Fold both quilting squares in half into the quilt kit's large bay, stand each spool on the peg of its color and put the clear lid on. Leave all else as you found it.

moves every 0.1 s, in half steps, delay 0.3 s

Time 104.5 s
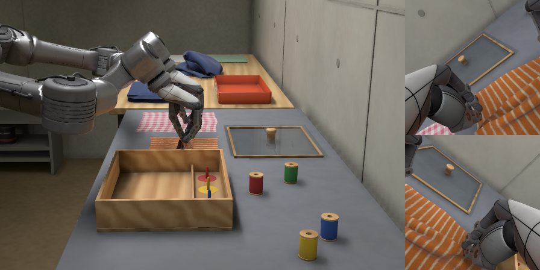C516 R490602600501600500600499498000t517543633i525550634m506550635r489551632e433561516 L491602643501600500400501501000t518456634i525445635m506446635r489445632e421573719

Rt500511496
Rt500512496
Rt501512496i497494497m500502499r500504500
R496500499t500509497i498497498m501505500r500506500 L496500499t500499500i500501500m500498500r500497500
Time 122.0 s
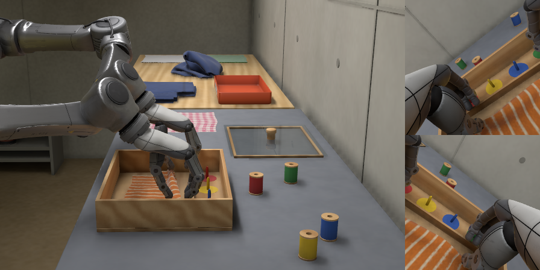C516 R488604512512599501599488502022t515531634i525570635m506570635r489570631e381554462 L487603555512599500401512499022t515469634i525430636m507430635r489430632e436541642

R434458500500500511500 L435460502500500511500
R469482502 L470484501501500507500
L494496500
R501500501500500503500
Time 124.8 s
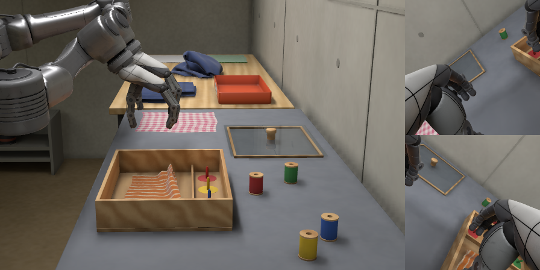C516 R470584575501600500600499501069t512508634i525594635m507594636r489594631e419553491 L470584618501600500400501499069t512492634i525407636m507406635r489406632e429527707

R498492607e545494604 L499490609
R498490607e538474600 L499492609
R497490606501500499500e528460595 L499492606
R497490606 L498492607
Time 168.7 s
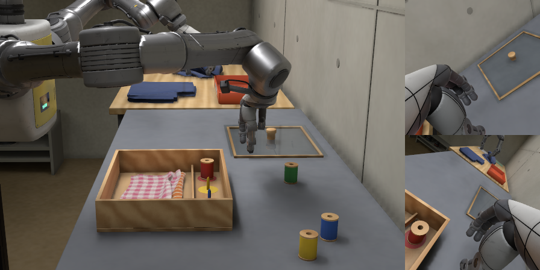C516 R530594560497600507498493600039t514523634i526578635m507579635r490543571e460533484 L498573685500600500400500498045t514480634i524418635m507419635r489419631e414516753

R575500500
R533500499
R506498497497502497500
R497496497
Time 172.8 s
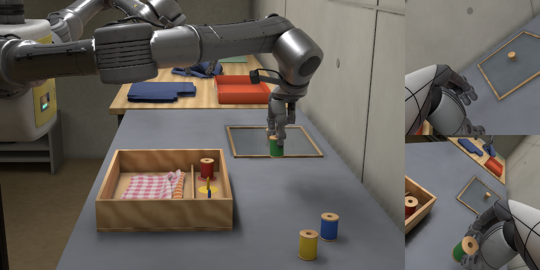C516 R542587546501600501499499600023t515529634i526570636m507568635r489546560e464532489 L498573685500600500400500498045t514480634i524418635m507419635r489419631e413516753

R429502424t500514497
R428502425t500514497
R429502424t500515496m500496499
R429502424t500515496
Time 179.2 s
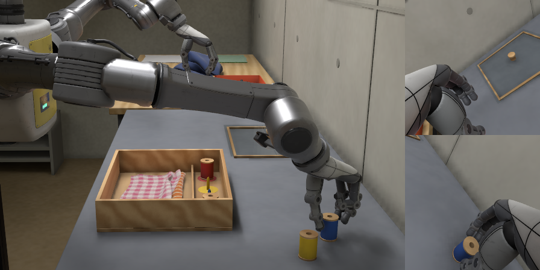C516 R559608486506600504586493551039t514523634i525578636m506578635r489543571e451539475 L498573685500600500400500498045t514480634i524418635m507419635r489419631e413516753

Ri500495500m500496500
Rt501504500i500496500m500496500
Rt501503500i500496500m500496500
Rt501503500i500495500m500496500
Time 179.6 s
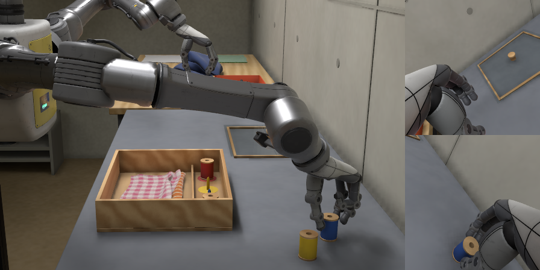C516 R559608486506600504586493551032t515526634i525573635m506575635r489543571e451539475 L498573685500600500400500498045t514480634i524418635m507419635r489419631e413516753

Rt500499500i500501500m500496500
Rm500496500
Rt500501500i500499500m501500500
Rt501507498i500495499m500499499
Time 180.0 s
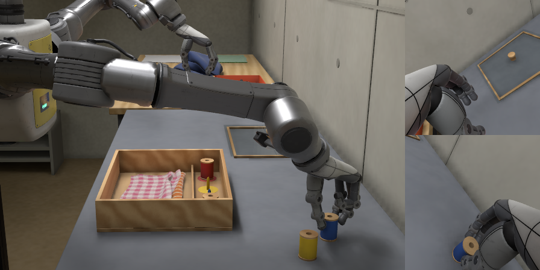C516 R559608486506600504586493551026t515528634i526571636m506570635r489543571e451539475 L498573685500600500400500498045t514480634i524418635m507419635r489419631e413516753

Rt501511498i499494499m500498499r500500497
Rt501508499
Rt501508499i499495499m500497499r500500497
Rt501510498i499494499m500496499r500500497
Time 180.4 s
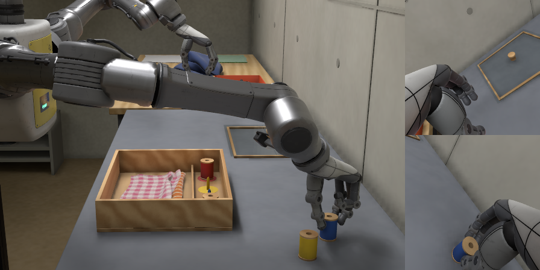C516 R559608486506600504586493551025t515528634i526570635m507569635r489543571e451539475 L498573685500600500400500498045t514480634i524418635m507419635r489419631e413516753

Rt501510498r500500497
Rt501511497i499493498m500495498r500500497
Rt501511497r500501497
R496478504t501512497i499492498r500501497
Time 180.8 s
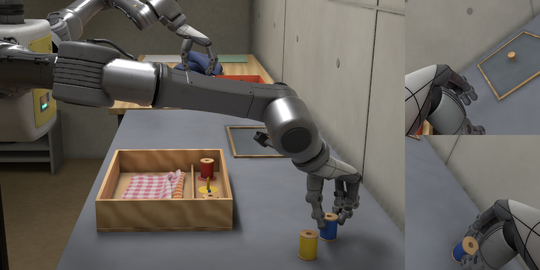C516 R559608486506600504586493551024t515529634i525570636m507568635r489544567e451539475 L498573685500600500400500498045t514480634i524418635m507419635r489419631e413516753

R489440508t501512497r500501497
R481416512t501513497r500501498
R476416515500496500500t501514497e480458494
R469434519500490500500t501515496i499491497m500495498r500501499e482466493
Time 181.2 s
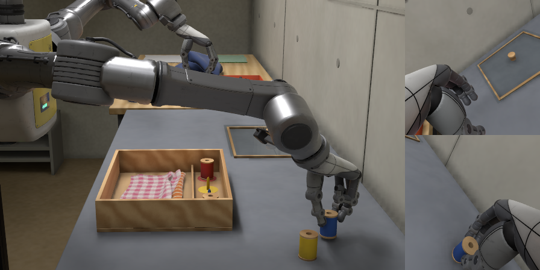C516 R559605487506600504586493551024t515529634i525570636m507568635r489544563e451538474 L498573685500600500400500498045t514480634i524418635m507419635r489419631e413516753

R461454526500482500500t501515496r499501499
R453472532500476500500t501515496
R444486537501470501500t501515496
R440496541501466501500t501515496i499492498
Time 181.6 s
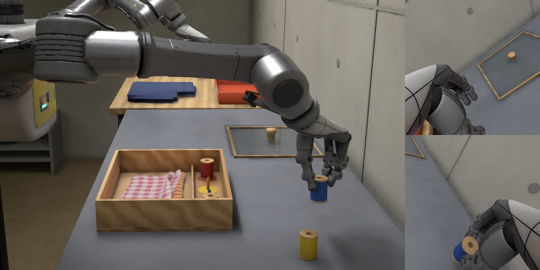C516 R553589490506600503583493555023t515529634i526570636m507568635r489546561e445529472 L498573685500600500400500498045t514480634i524418635m507419635r489419631e413516753

R438500543501464501500t501515496
R438500543501464501500t501515496
R438500543501462501500t501515496e489498494
R437500541501464501500t501515496e489496494
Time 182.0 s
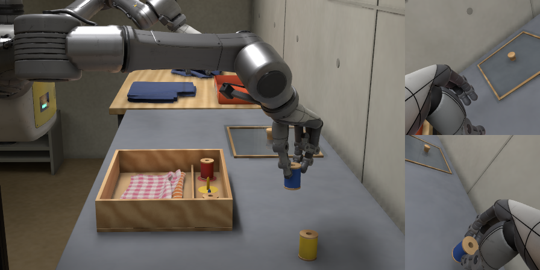C516 R542587498505600505568493573023t515530634i526570635m507568635r488546560e438527468 L498573685500600500400500498045t514480634i524418635m507419635r489419631e414516753

R438500543501464501500t501515496e490498496
R437502541501464501500t501515496
R438502543501464501500t501515496
R438500543501464501500t501515496
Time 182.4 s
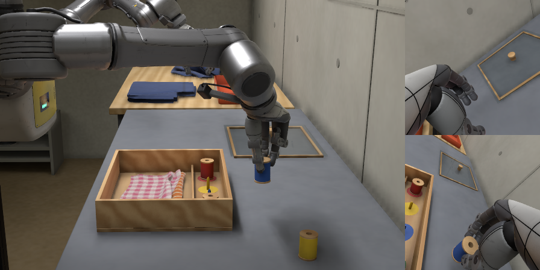C516 R528587507504600506546493588023t515530634i526570636m507568635r488546560e433526465 L498573685500600500400500498045t514480634i524418635m507419635r489419631e414516753

R438500543500464503500t501515496
R437500544500464503500t501515496
R437502544501464501500t501515496
R451502533501472501500t501515496
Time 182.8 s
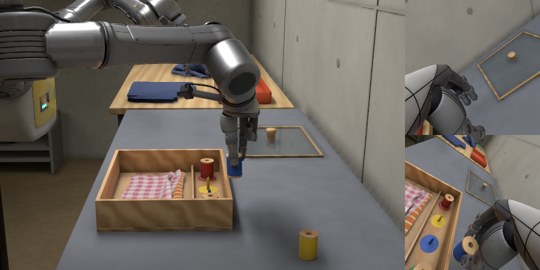C516 R515588517502600506521493597023t515530634i526570636m507568635r488546560e430526464 L498573685500600500400500498045t514480634i524418635m507419635r489419631e414516753

R476500515501486501500t501515496
Rt501515496
Rt501515496
Rt501515496
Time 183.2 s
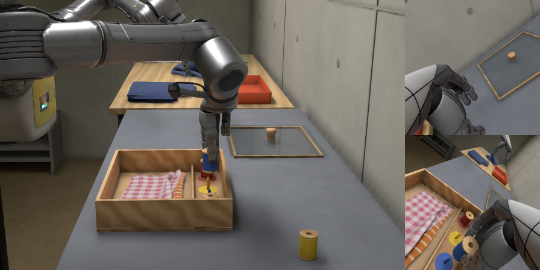C516 R504588524501600506499494600023t515530634i526570636m507568635r488546560e428526463 L498573685500600500400500498045t514480634i524418635m507419635r489419631e414516753

R500516503500498503500t501515496
R501548504499498504500t501515496e525512509
R501564504
R501550501
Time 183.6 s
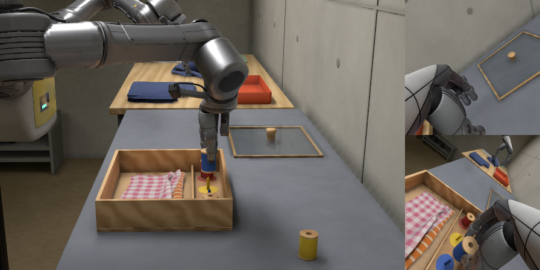C516 R504588524500600507499493600023t515530634i526570636m507568635r488546560e429526463 L498573685500600500400500498045t514480634i524418635m507419635r489419631e414516753

R499540501
R497540500
R497532500
R497516500
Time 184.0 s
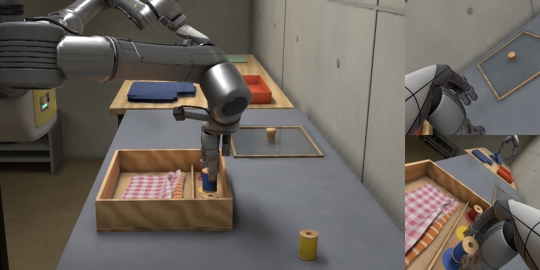C516 R505600525498600507498493600023t515530634i526570636m507568635r488546560e432530464 L498573685500600500400500498045t514480634i524418635m507419635r489419631e414516753

hold
hold
hold
Rt501507498i499495499m500497499
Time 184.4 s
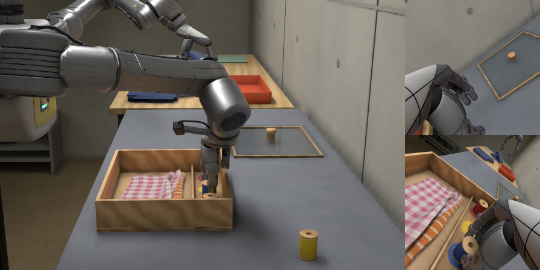C516 R505606525498600506498494600023t515530634i526570636m507568635r488546560e433532464 L498573685500600500400500498045t514480634i524418635m507419635r489419631e414516753

Rt500501500i500499500m500499500
Rt500499500i500501500m500501500
hold
Rt500500499i500501500m500501500
Rt500499500i500501500m500501500
Rt499496500i500504500m500504500
hold
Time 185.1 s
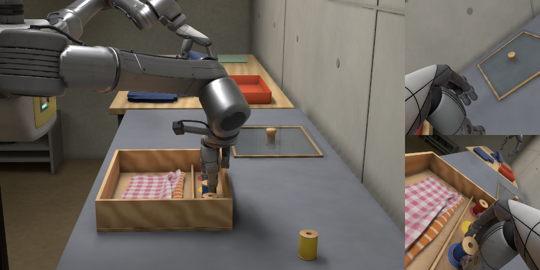C516 R505606525498600506498494600027t515528634i526571636m507569635r488546560e433532464 L498573685500600500400500498045t514480634i524418635m507419635r489419631e414516753

Rt500498500i500503500m500504500r500499502
Rt500501500m500503500r500499505
R500478500500502500500r501499506
R500444497i499500500r501499506
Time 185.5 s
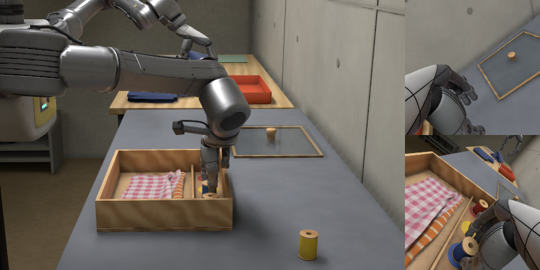C516 R505606525498600506498494600033t514525634i526575636m507573635r488546560e433532464 L498573685500600500400500498045t514480634i524418635m507419635r489419631e414516753

R510432482500506500500t500498500i499502500m500503500r500499505
R528448459500516500500r500499504
R545472437500526500500r500499503e500488503
R557490420500532500500
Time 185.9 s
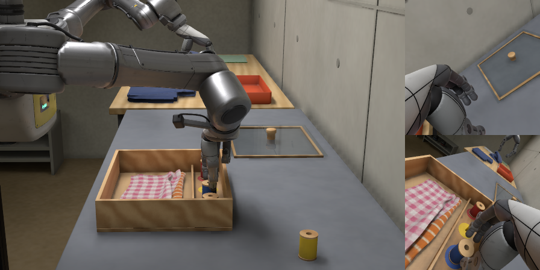C516 R505601525498600506499494600034t514525634i526576636m507575635r489545567e432530464 L498573685500600500400500498045t514480634i524418635m507419635r489419631e414516753

R561498413499534499500
R562500412499536499500
R562498412499536499500
R562500412497536497500
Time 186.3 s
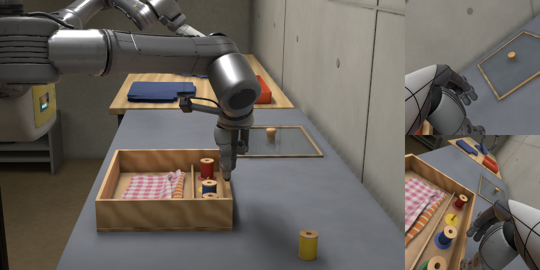C516 R514593512499600507516493598038t514523634i525578636m507578635r489543571e431528464 L498573685500600500400500498045t514480634i524418635m507419635r489419631e414516753

R562500412497536497500e531508515
R562500412499536499500
R565498412499538496500
R565500412497538497500
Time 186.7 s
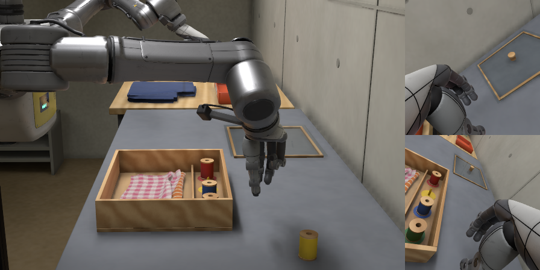C516 R528593492501600507542493590038t514523634i525578636m507578635r489543571e435531465 L498573685500600500400500498045t514480634i524418635m507419635r489419631e414516753

R548498432497528497500
R520498469497514497500
R503498494
hold
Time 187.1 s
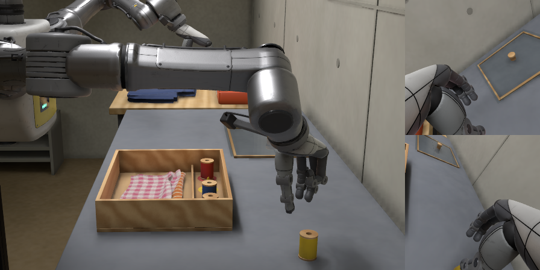C516 R543593473504600506565493576038t514523634i525578636m507578635r489543571e444534470 L498573685500600500400500498045t514480634i524418635m507419635r489419631e414516753

hold
hold
hold
R500498503
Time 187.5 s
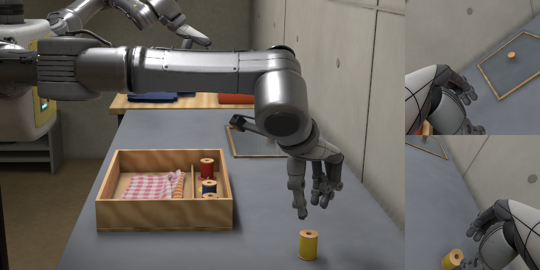C516 R546593468505600505570493571038t514523634i525578636m507578635r489543571e446535471 L498573685500600500400500498045t514480634i524418635m507419635r489419631e413516753

hold
R497498503
hold
hold
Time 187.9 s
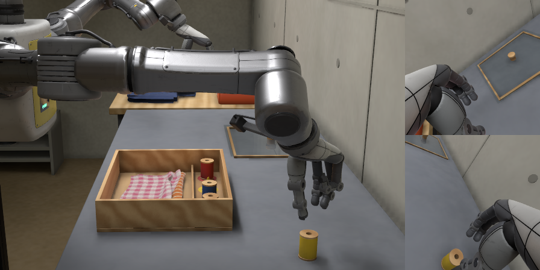C516 R546594469505600505570493571038t514523634i525578636m507578635r489543571e446535471 L498573685500600500400500498045t514480634i524418635m507419635r489419631e414516753

R499532501
R499562501e517528506
R500568500e514530509
R499552501e514528506
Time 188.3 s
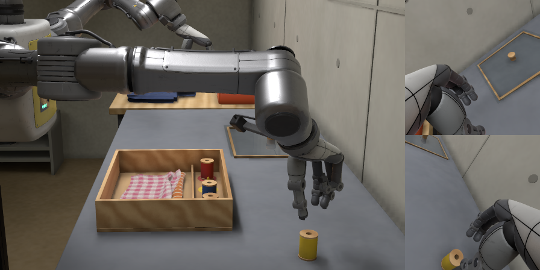C516 R546594469505600505570493571038t514523634i525578636m507578635r489543571e446535471 L498573685500600500400500498045t514480634i524418635m507419635r489419631e413516753

R497530500500500500500
R496506501
hold
Rt500502500i500497499m500499500
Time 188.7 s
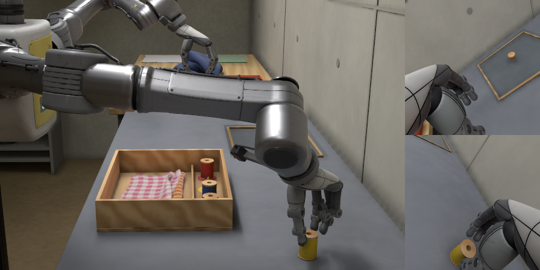C516 R546607469505600505570493572038t514523634i525578636m507578635r489543571e447541471 L498573685500600500400500498045t514480634i524418635m507419635r489419631e413516753

Rt501505500i500494499m500495500
hold
Rt501504500i500496500m500495500
Rt501504500i500497500m500495500
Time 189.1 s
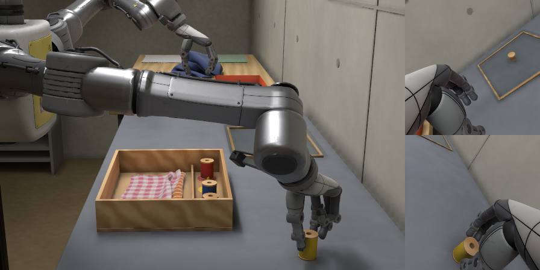C516 R546608469505600505570493572038t514524634i525577636m507578635r489543571e448542471 L498573685500600500400500498045t514480634i524418635m507419635r489419631e413516753

Rt500499500i500496500m500495500
Ri500501500m500495500
Rt500504499i500499500m500499499
Rt501512498i500498500m499499499r500501498
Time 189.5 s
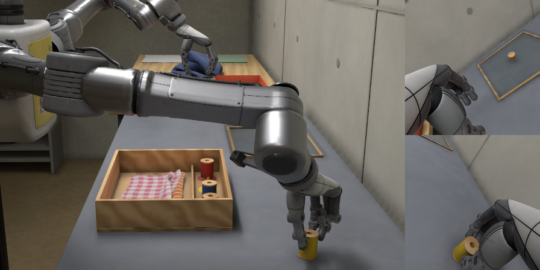C516 R546608469505600505570493572028t515528634i525572635m507572635r489543571e448542471 L498573685500600500400500498045t514480634i524418635m507419635r489419631e413516753

Rt501514497i499496499m499499499r500500497
Rt501509498i499496499r500500497
Rt500508498i499494498m500497499r500500497
Rt500508498i499493498r500500497
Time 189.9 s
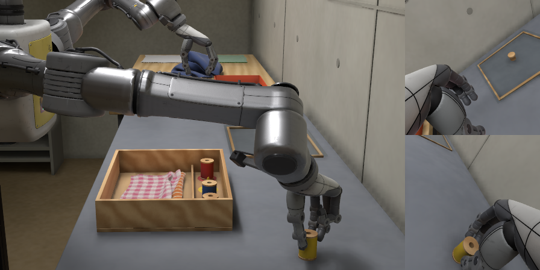C516 R546608469505600505570493572026t515529634i526572636m507570635r489543571e448542471 L498573685500600500400500498045t514480634i524418635m507419635r489419631e413516753

Rt500508498r500500497
Rt500509498m500497499r500501497
Rt500510498r500501497
Rt500510498r500501497
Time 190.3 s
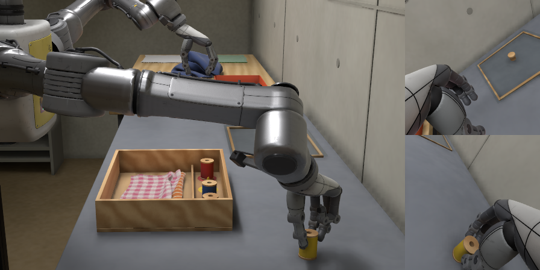C516 R546608469505600505570493572025t515530634i526572635m506570635r489544567e448542471 L498573685500600500400500498045t514480634i524418635m507419635r489419631e413516753

Rt500510498m500497499r500501497
R496496501t500510497i499493498
Rt500511497r500501499
Rt500511497r500501499
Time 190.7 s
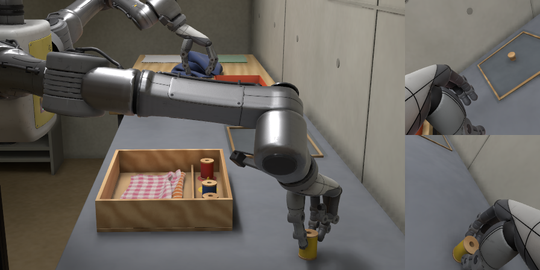C516 R546608469505600505570493572024t515530634i525572635m506569635r489545563e448542471 L498573685500600500400500498045t514480634i524418635m507419635r489419631e413516753

Rt500511497m500496498
Rt500511497
R494478508t500512497
R487442521t500512497i499492498
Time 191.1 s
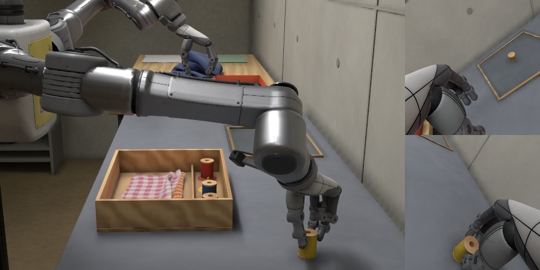C516 R546608469505600505570493572024t515530634i525572635m506569635r489546561e447542471 L498573685500600500400500498045t514480634i524418635m507419635r489419631e413516753

R480420531t500513497
R474418539500496500500t500513497e472452488
R471432548500492500500t499513497
R466450557500486500500t499513497m500496499
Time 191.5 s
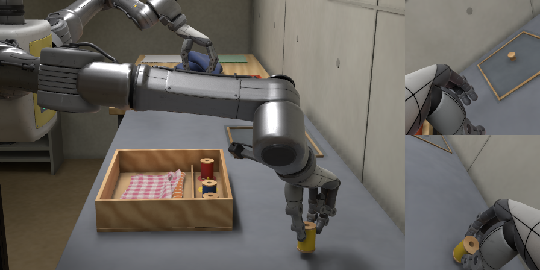C516 R545603470505600505570493571024t515530634i526572635m506569634r489546560e445538470 L499573685500600500400500498045t514480634i524418635m507419635r489419631e413516753

R459470570501480501500t499512497
R453484581501474501500t499513497
R449494588501470501500t499513497
R447498590503468500500t499513497e490488498
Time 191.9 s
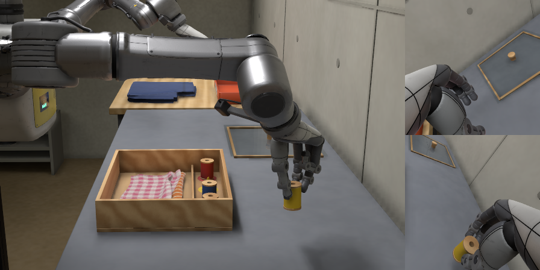C516 R539589481505600504565493575024t515530634i526572635m507569634r489546560e437529466 L498573685500600500400500498045t514480634i524418635m507419635r489419631e414516753

R447500590503470500500t499513496e494490500
R447500592501468501500t499513496
R447500592501468501500t499512496
R447500592501468501500t499512497
